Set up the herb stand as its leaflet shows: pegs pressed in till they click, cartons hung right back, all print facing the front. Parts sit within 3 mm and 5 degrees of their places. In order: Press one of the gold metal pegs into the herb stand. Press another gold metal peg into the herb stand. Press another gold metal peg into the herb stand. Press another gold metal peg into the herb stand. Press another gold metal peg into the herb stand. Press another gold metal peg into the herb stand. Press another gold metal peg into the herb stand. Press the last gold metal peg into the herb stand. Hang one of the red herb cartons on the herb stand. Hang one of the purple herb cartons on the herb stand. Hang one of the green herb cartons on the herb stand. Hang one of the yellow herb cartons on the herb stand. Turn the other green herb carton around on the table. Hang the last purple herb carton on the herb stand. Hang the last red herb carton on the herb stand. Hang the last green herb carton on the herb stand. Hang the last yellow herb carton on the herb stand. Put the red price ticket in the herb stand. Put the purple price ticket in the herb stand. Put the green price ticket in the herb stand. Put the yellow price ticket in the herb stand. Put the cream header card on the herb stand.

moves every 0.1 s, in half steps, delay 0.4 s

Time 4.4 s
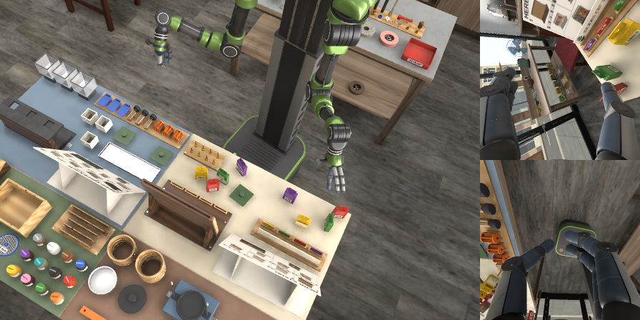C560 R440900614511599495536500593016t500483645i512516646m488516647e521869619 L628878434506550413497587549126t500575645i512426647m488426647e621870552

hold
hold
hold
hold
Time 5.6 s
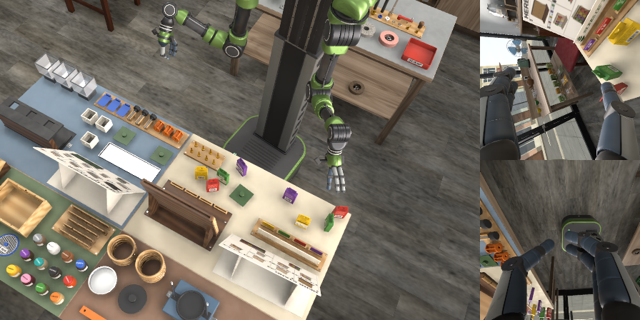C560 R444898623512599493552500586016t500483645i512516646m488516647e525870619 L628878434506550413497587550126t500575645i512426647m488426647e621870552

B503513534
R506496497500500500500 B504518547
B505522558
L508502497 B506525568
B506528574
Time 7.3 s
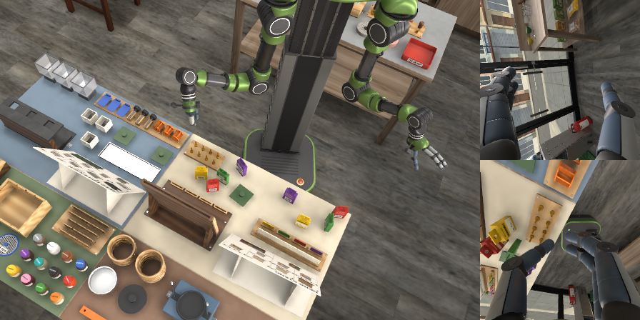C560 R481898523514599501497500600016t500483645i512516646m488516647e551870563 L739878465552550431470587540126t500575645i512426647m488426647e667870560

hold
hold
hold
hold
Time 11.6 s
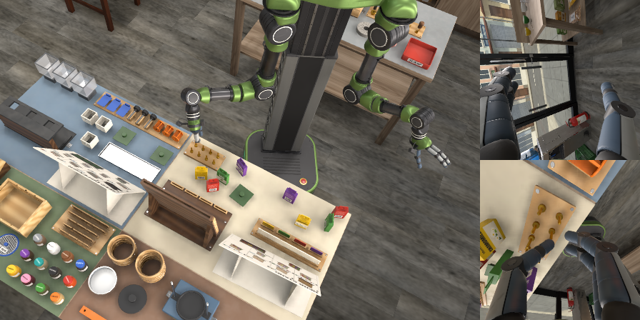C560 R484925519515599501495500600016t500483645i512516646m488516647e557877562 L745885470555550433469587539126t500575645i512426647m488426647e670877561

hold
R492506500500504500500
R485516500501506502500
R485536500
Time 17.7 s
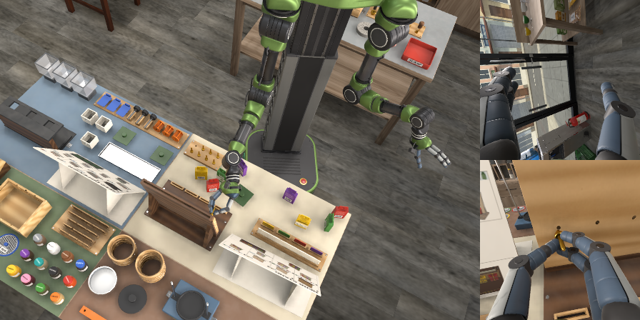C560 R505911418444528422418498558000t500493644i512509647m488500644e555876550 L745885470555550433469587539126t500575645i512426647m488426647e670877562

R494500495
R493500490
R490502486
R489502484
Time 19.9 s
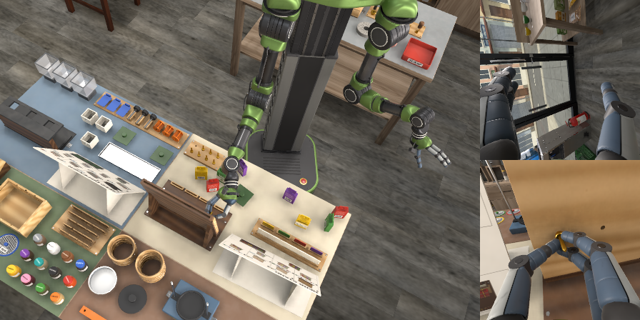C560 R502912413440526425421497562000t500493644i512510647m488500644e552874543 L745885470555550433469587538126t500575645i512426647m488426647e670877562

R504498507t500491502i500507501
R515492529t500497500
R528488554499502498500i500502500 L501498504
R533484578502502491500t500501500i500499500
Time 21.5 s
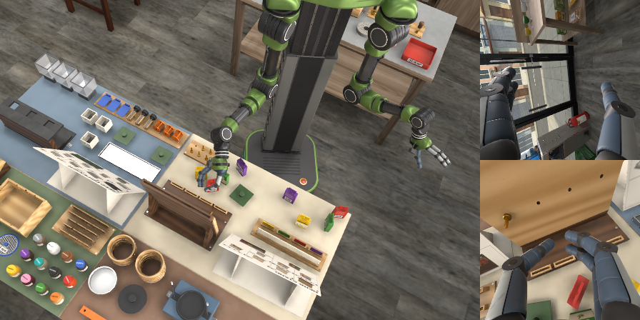C560 R492909448449563442432511572015t500483645i512516647m488516647e560877563 L745885469555550433469587539126t500575645i512426647m488426647e670877561

R465502610529520458500
R485508615529520458500
R501512618529518458500
R521520621529516458500
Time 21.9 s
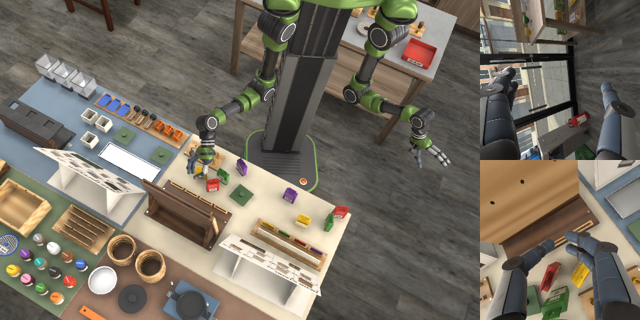C560 R481909463460581458443513581015t500483645i512516647m488516647e557877559 L745885469555550433469587539126t500575645i512426647m488426647e670877561

R534524623529516458500
R548532623529516458500
R554540620529516458500
R555548609528516459500
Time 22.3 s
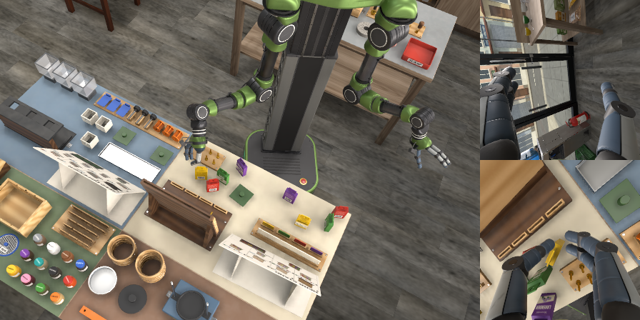C560 R478911482476594475454512588015t500483645i512516647m488516647e554876558 L745885469555550433469587539126t500575645i512426647m488426647e670877561

R551556596526516461500
R539564570520512469500
R524566547515508479500
R511550524
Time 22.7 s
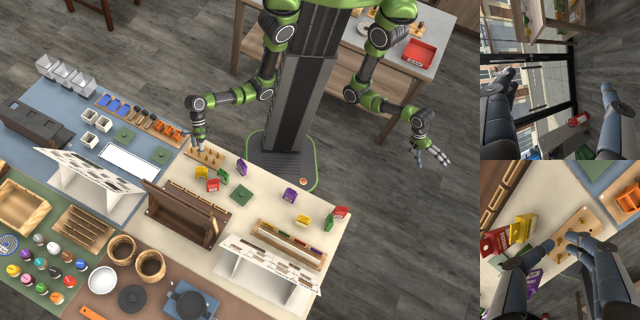C560 R485916502496600492465506593015t500483645i512516647m488516647e556877561 L745885469555550433469587539126t500575645i512426647m488426647e670877561

R503530512
R501512504
hold
hold
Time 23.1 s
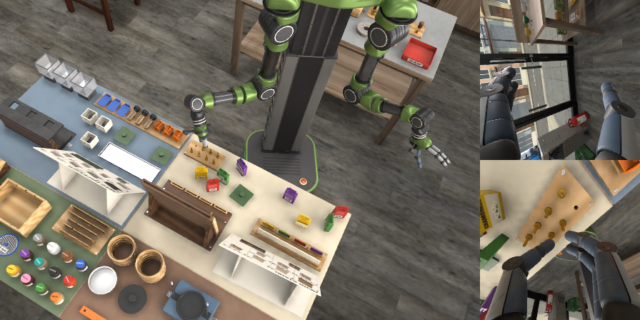C560 R491926513512599503471501596015t500483645i512516647m488516647e559877562 L745885469555550433469587539126t500575645i512426647m488426647e670877561

hold
R501512502
R501524502500502500500
R501542502
R501554502
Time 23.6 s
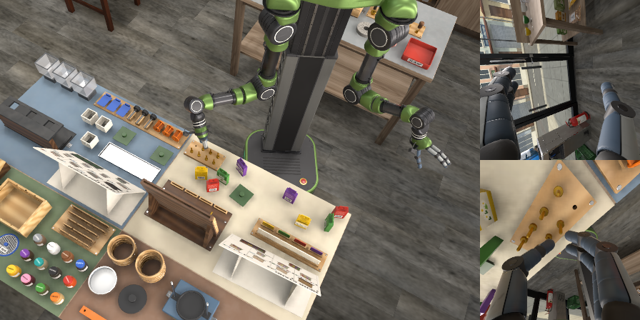C560 R492929514513599504472500596015t500483645i512516647m488516647e559877562 L745885469555550433469587539126t500575645i512426647m488426647e670877561

R501552502500500500500
R501542502
R501524502
R501512502
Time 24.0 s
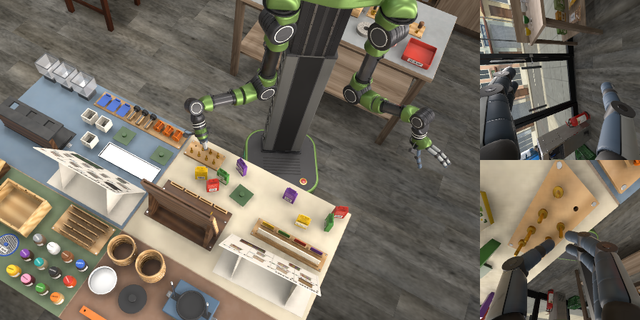C560 R492933514513599504472500596015t500483645i512516647m488516647e559877562 L745885469555550433469587539126t500575645i512426647m488426647e670877561

hold
Rt500504500i500495500m500496500
Rt500505500m500495500
Rt500505500i500494500m500495500
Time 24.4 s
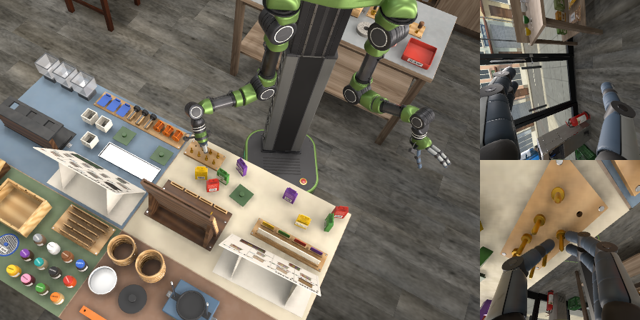C560 R492940514514599504472500596015t500483645i512516647m488516647e558877562 L745885469555550433469587539126t500575645i512426647m488426647e670877561

Rt500505500i500499500m500495500
Rt500505500m500495500
Rt500505500i500500499m500495500
R501496502t500503500i500498499m500497500
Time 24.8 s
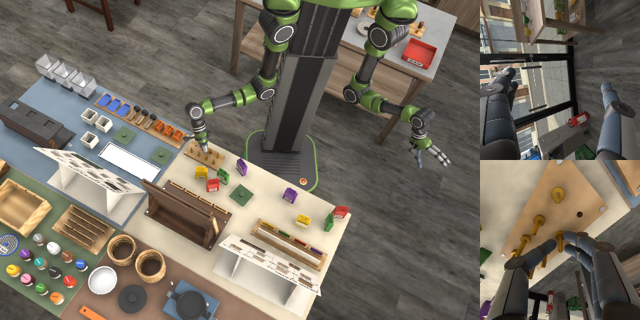C560 R492940514513599504472500596009t500487645i512513647m488512647e558877562 L745885469555550433469587539126t500575645i512426647m488426647e670877561

R501476502t500504498i500494498m500497498
R498452501i500493498
R497428497495498506500t500505497i500493498m500497498
R495414489491494511500t500504498
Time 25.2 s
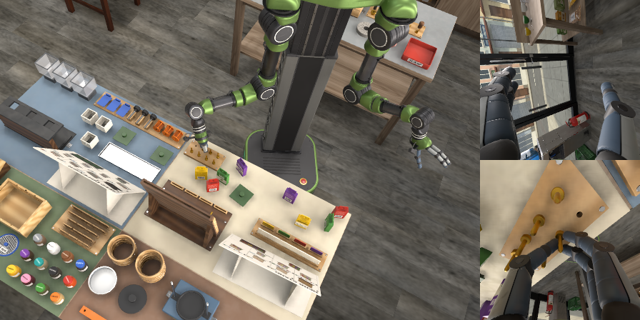C560 R492940514513599504472500596001t500492646i512513647m488507647e558877562 L745885469555550433469587539126t500575645i512426647m488426647e670877561

R485402469485490521500
R469398444481488528500t500505498i500494498
R451410418477486534500m500498499
R439428399473486537500
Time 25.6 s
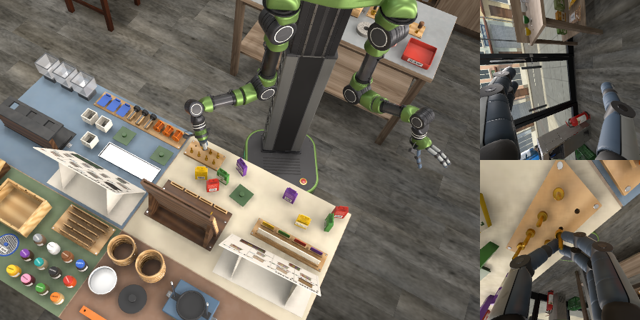C560 R491933513512599503472500596000t500494644i512510646m488505645e559877562 L745885469555550433469587539126t500575645i512426647m488426647e670877561

R435452384470484540500i500493498m500497500
R437468377468484541500t500506497i500492497m500496499
R445484376468482541500t500508497i500491497
R460492383471482542500t500509496i500490496m500495498
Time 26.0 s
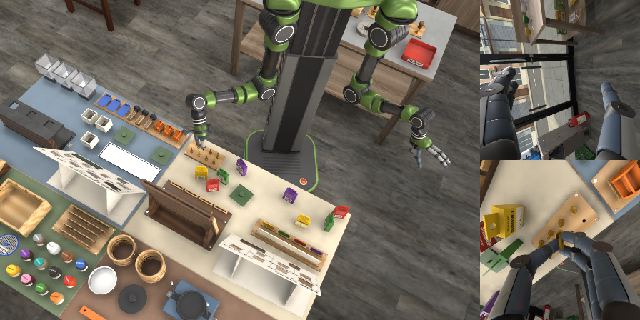C560 R486918504497600493465505594000t500494644i512510647m488504645e559877562 L745885469555550433469587539126t500575645i512426647m488426647e670877561

R477498392471480542500t500510495m500495497
R494500402471480542500t500511494i500489495m500494497
R512500411471478542500
R528500417471478542500t500510495
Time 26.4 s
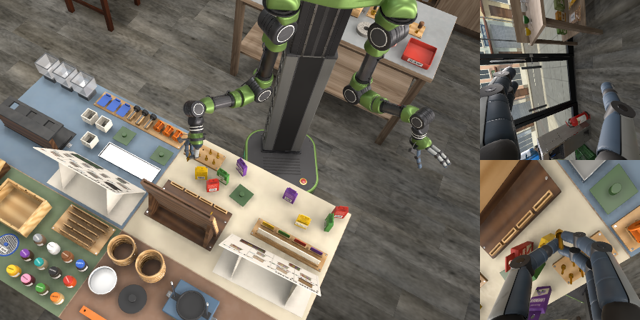C560 R476913484478594476455512588000t500494645i512510647m488503645e553876558 L745885469555550433469587539126t500575645i512426647m488426647e670877561

R540496422471478542500
R549494425471478542500
R555492424471480542500
R556490421471480542500i500490496
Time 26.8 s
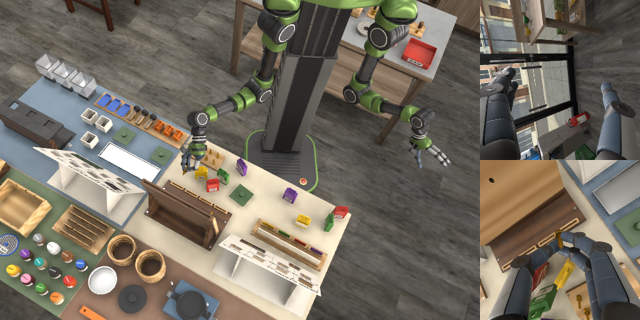C560 R475912467462582458442514581000t500496643i512509646m488502645e553876557 L745885469555550433469587539126t500575645i512426647m488426647e670877561

R555492417472480541500
R550496413472482541500
R538502410473482543500
R526508409475484543500
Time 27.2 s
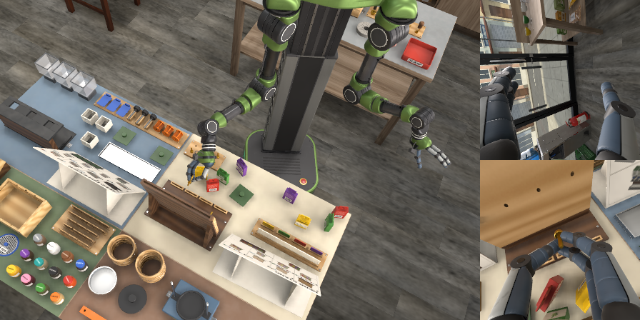C560 R482911454451564441431511571000t500496643i512509646m488502645e558877560 L745885469555550433469587539126t500575645i512426647m488426647e670877561

R505512417479486535500
R488512429484490525500
R484506451
R486502473t500507497i500492497m500496499
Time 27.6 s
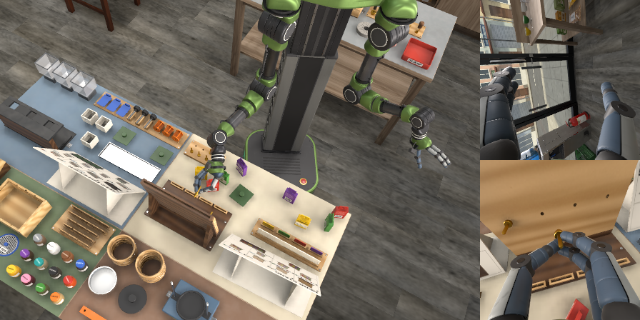C560 R490910440445543428422505562000t500496643i512509646m488502645e558877560 L745885469555550433469587539126t500575645i512426647m488426647e670877561

Rt500503499i500495498m500499500
Rt500502499m500501500
Rm500500499
Rt500503499i500496498
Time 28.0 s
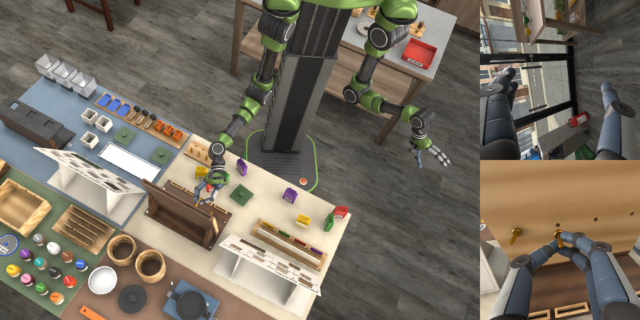C560 R489912428444529422419499558000t500496643i512509646m488502645e553876553 L745885469555550433469587539126t500575645i512426647m488426647e670877561

hold
hold
R496502499493498506500
R494504500486498510500
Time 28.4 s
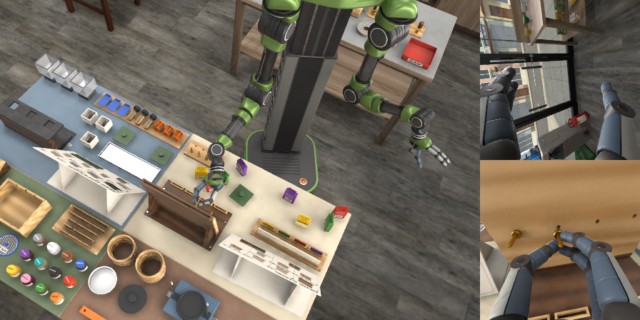C560 R488912428444528422419499558000t500495644i512509646m488504645e552876551 L745885469555550433469587539126t500575645i512426647m488426647e670877562

R492504500486498510500
R494502500
R494500495
R493500492
R492500486
R492502486
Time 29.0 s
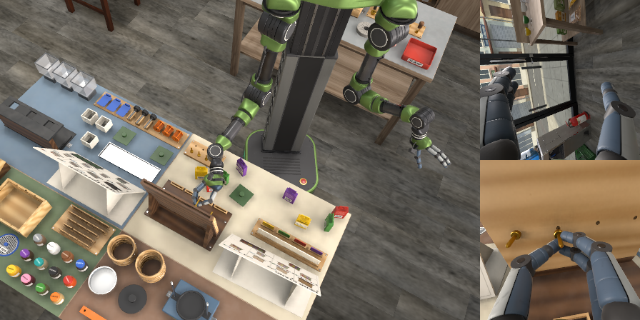C560 R488912427444523420418498557000t500495644i512509646m488504645e552876550 L745885469555550433469587539126t500575645i512426647m488426647e670877561

R495502489
R496500495
Rt500503499i500494498m500497500
Rt500504498i500493497m500496499
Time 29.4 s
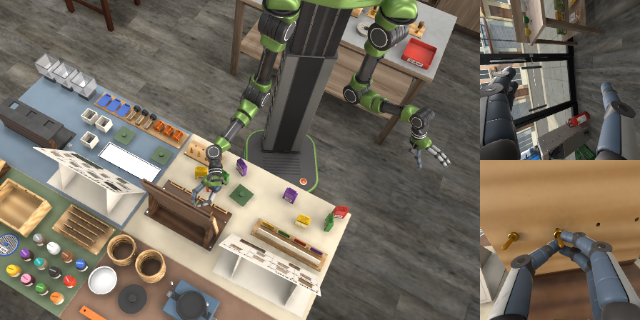C560 R486912426444521420418498557000t500496644i512510646m488504645e550875549 L745885469555550433469587539126t500575645i512426647m488426647e670877561

Rt500506497i500492497m500495498
Rt500507497i500491497m500495498
R495500497t500508496i500490496m500494497
R493500490
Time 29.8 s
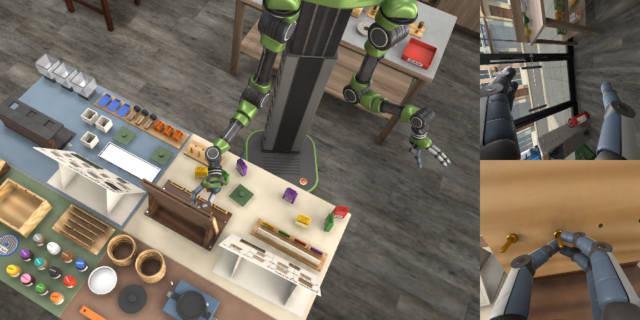C560 R486913425444520420418498557000t500496644i512510646m488504645e550875547 L745885470555550433469587538126t500575645i512426647m488426647e670877561

R489502484
R488502481t500508496i500490496
R486502481
hold
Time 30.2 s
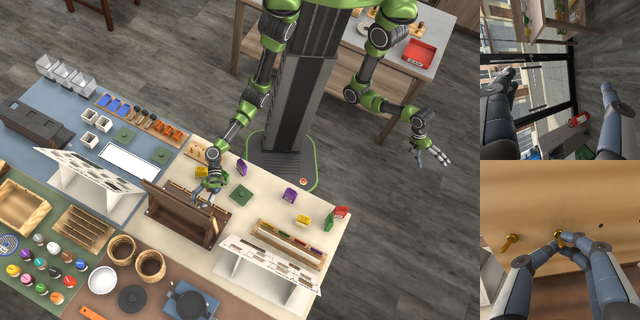C560 R486913425444521420418498557000t500496643i512509646m488503645e549875547 L745885469555550433469587539126t500575645i512426647m488426647e670877561

R490500488
hold
hold
R495498497t500505498i500491496m500496498
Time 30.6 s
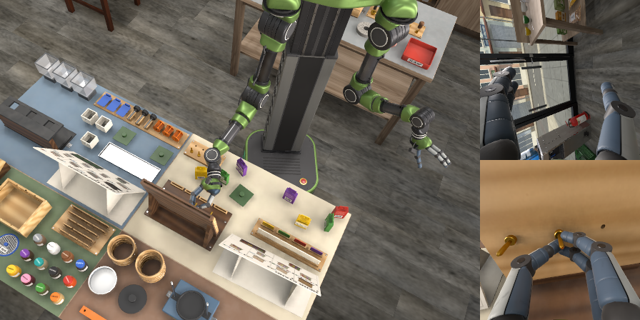C560 R485913423444520420418498557000t500497643i512510646m488503645e548874545 L745885470555550433469587538126t500575645i512426647m488426647e670877561

R499498502t500497500i500497498m500503500
Rt500489503i500504500m500510502
R502496506t500486503i500506501m500512502
R514492525t500485504i500507501
R526486547t500484504i500504501
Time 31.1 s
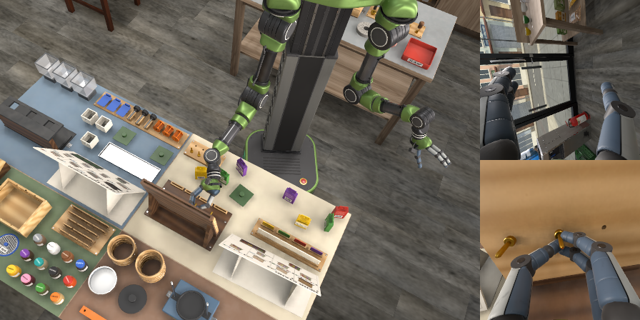C560 R485913423444520420418498557000t500497642i512510646m488503645e548874544 L745885470555550433469587538126t500575645i512426647m488426647e670877561

R537486570504502493500t500496501i500502500
R538482581508504483500
R534482588515508473500t500503500
R524484591519510465500
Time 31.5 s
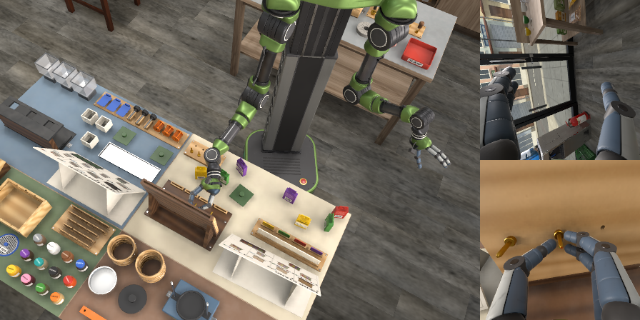C560 R485913424444521420418499557014t500484645i512515647m488515647e549875546 L745885469555550433469587539126t500575645i512426647m488426647e670877561

R517484593522512462500t500501500
R510486593524514460500
R510484591526516459500
R509484589526516459500
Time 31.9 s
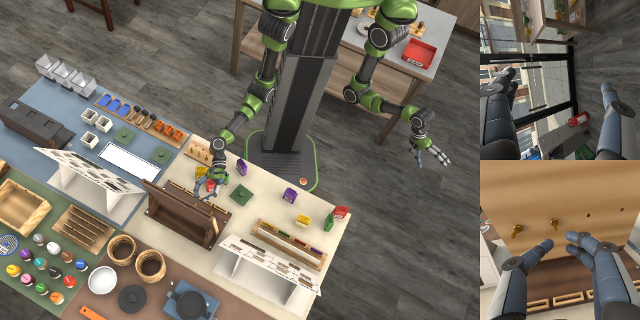C560 R491911436444530422419503559017t500482646i512516647m488516647e556877557 L745884470555550433469587538126t500575645i512426647m488426647e670877562

R511482586526516461500
R512484586528516461500
R512484584528518461500
R511486582528518461500
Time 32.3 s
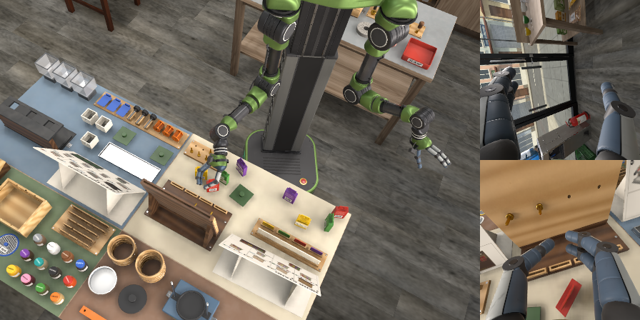C560 R493909451448551432425511565016t500483646i512516647m488516647e563877566 L745885469555550433469587539126t500575645i512426647m488426647e670877561

R511490582528518461500
R512494584528518461500
R512500586528518461500
R511508588529518463500
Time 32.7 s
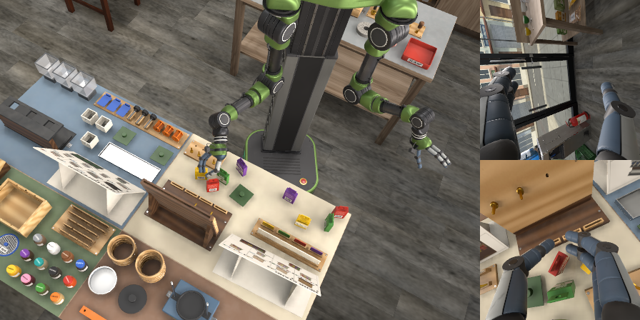C560 R495907465456571445434516574016t500483646i512516647m488516647e567876570 L745885469555550433469587539126t500575645i512426647m488426647e670877561

R512516590529518463500
R510522593531518462500
R510530591531518462500
R511536588531516462500
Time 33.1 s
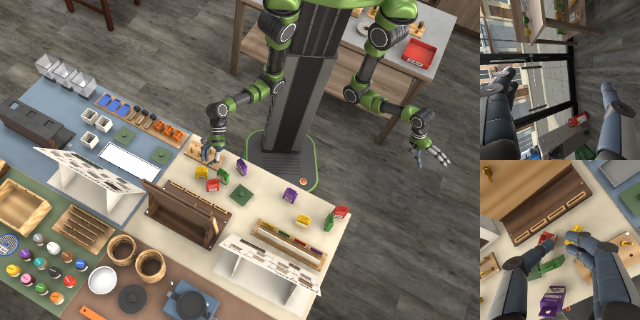C560 R497907478468586461445517582016t500483646i512516647m488516647e569876570 L745885469555550433469587539126t500575645i512426647m488426647e670877561

R510544585531516462500
R510550578531516462500
R507556569529516463500
R507562554527516465500
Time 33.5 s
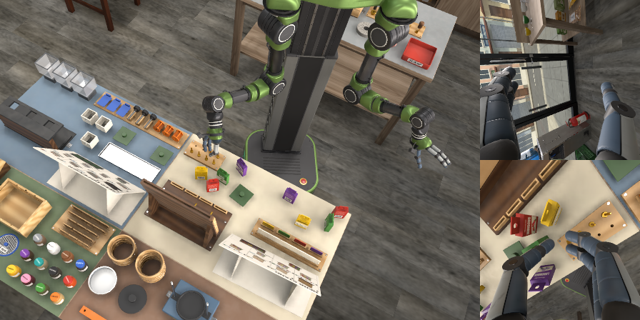C560 R499910493484596478457513589016t500483646i512516647m488516647e569876569 L745885469555550433469587539126t500575645i512426647m488426647e670877561

R505564538523514472500
R502562522515510481500
R501546510
R499528504
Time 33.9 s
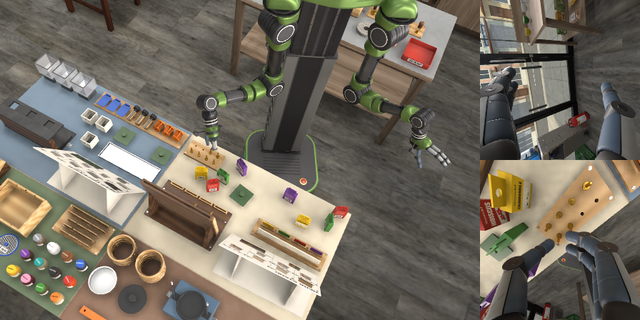C560 R500919505503600495466506594016t500483646i512516647m488516647e567876567 L745885469555550433469587539126t500575645i512426647m488426647e670877561

R501512502502500499500
hold
hold
hold
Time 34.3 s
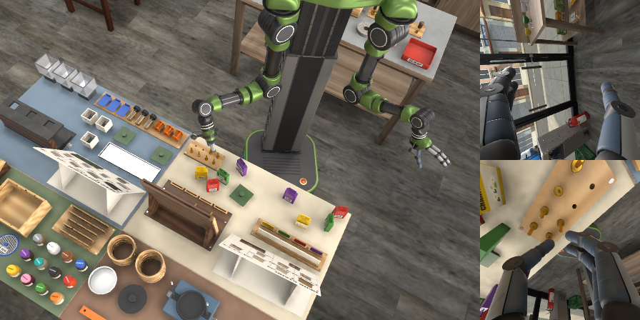C560 R501928509513599503472501596016t500483646i512516647m488516647e564877565 L745885469555550433469587539126t500575645i512426647m488426647e670877561

R499510502
R499524502
R501542504
R501552502
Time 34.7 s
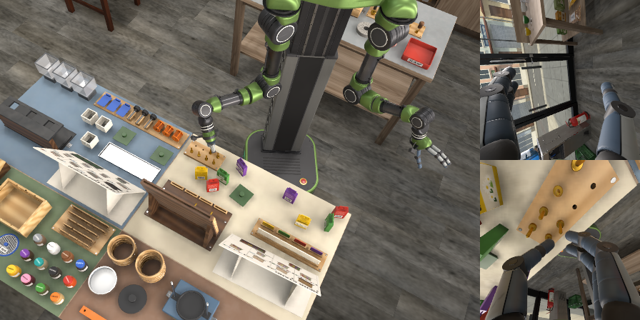C560 R501929509513599504472500596016t500483646i512516647m488516647e564877565 L745885469555550433469587539126t500575645i512426647m488426647e670877561

R501550502
R501538502
R501522502
hold
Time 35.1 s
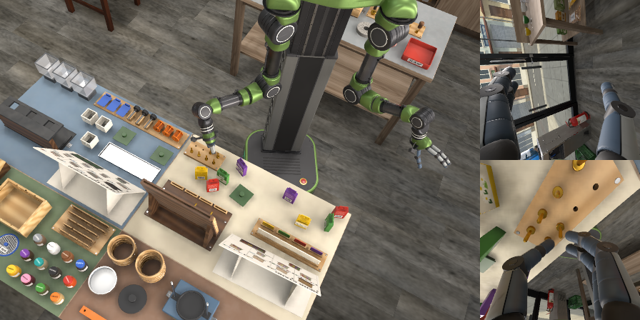C560 R501933509513599504472500596016t500483646i512516647m488516647e564877565 L745885469555550433469587539126t500575645i512426647m488426647e670877561

hold
Rt500505500i500496500m500495500
Rt500506500i500495500
Rt500506500i500495500m500495500
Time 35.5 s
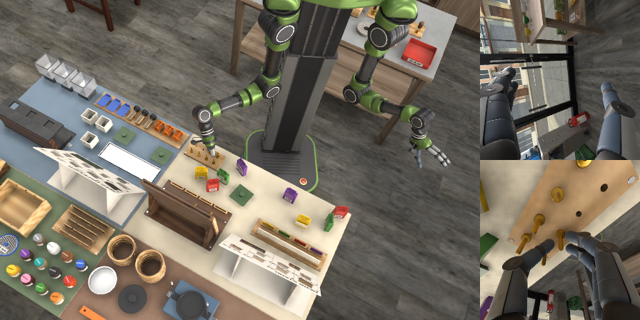C560 R501939509513599504472500596016t500483646i512516647m488516647e564877565 L745885469555550433469587539126t500575645i512426647m488426647e670877561

Rt500506500i500495500m500494500
Rt500506500i500495500m500494500
Rt500505500i500494500m500494500
R501496502t500502499i500494499
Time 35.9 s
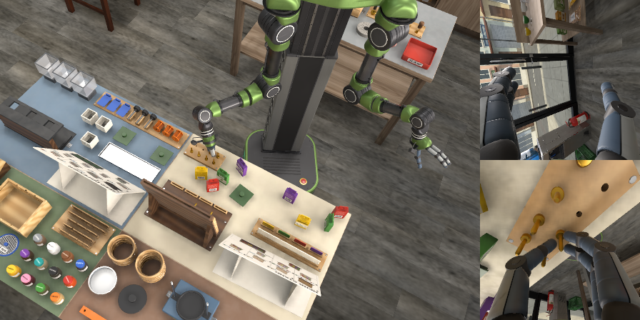C560 R501939509513599504472500596008t500487646i512513647m488512647e564877565 L745885469555550433469587539126t500575645i512426647m488426647e670877561

R501478502t500505498i500496498m500498499
R501456502496500501500t500509495i500493496m500495497
R503434497490496507500t500514493i500489495m500492496
R508420491479492514500i500488494m500493496
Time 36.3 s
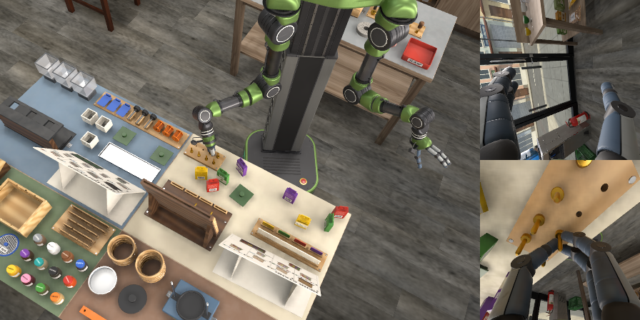C560 R501939509513599504472500596000t500492647i512510648m488506647e564877565 L745885469555550433469587539126t500575645i512426647m488426647e670877561

R513414480473488520500i500488495
R516414468466488527500
R515420458463486530500
R510426449463486530500
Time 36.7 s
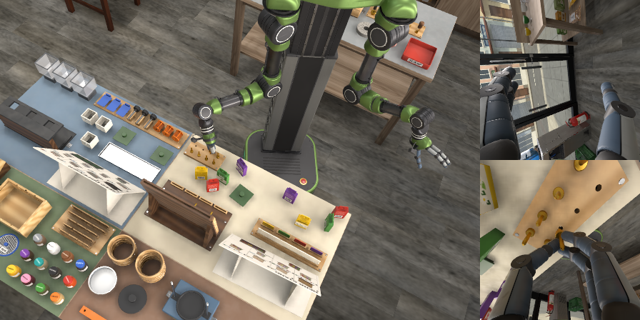C560 R501933508511599501471502596000t500494645i512511647m488502645e565877565 L745885469555550433469587539126t500575645i512426647m488426647e670877561

R504434441463486531500
R499440432463488531500
R494446423461488532500
R490454415461490532500
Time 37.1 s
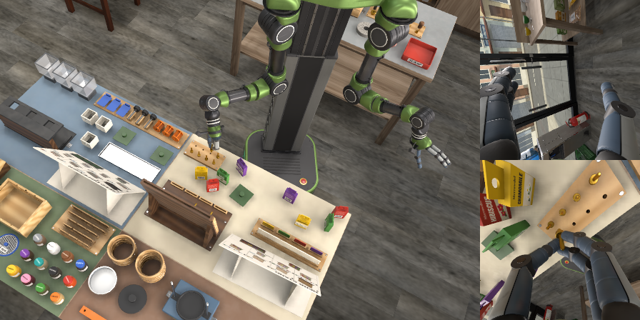C560 R503920503498599484463514592000t500494645i512511647m488502645e572876569 L745885469555550433469587539126t500575645i512426647m488426647e670877561

R481462406459490533500
R474472395461490532500
R462484384462492534500
R455496375466492533500
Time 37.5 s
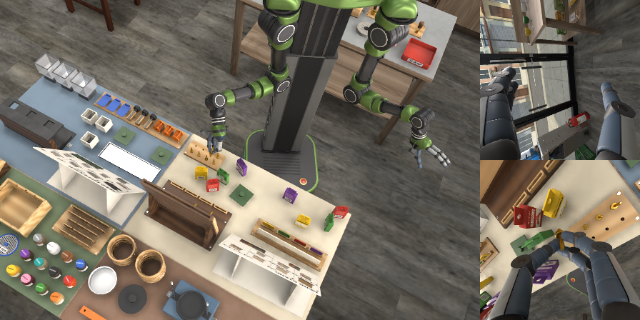C560 R503910491484592464454525585000t500494645i512511647m488502645e575875572 L745885469555550433469587539126t500575645i512426647m488426647e670877561

R448510371470494532500
R442520373472494533500
R434528380475494534500
R429530392478494538500
